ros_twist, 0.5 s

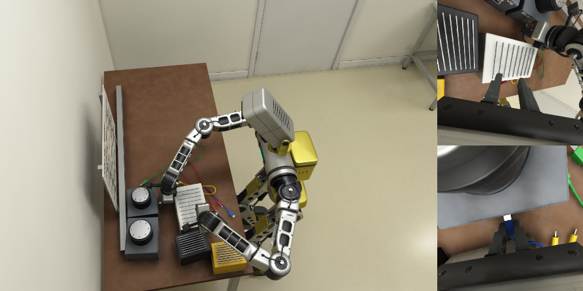R 561 32 54, 17 0 -99, 0 -100 0, 14. L 417 198 226, 15 -57 -81, 2 -82 57, 30. Base. Camera 508 894 1704, -13 -57 -81, -99 16 5

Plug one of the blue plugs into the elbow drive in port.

right_twist: {linear: {x: 0.003, y: 0.004, z: -0.002}, angular: {x: 0.00, y: 0.00, z: 0.00}}
right_gripper: {position: 0.000}
left_twist: {linear: {x: 0.000, y: 0.000, z: 0.000}, angular: {x: 0.00, y: 0.00, z: 0.00}}
left_gripper: {position: 0.030}
cmd_vel: {linear: {x: 0.000, y: 0.000}, angular: {z: 0.000}}
